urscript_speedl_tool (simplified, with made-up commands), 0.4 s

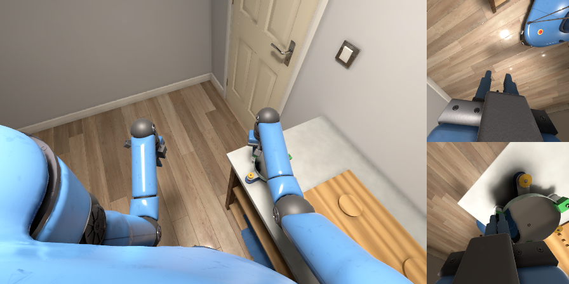R 186 756 454, 0 100 0, 99 0 -13, 7. L -225 754 412, 3 100 3, -21 4 -98, 30. Base. Camera 852, 0 83 56, 100 0 0

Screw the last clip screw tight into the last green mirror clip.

right: speedl(in_tool([0.000, 0.000, 0.000, -0.01, -0.01, 2.14]), a=5)
right: rq_move(255)
left: speedl(in_tool([0.000, 0.000, 0.000, 0.00, 0.00, 0.00]), a=5)
left: rq_move(173)
set_base([0.000, 0.000, 0.000])
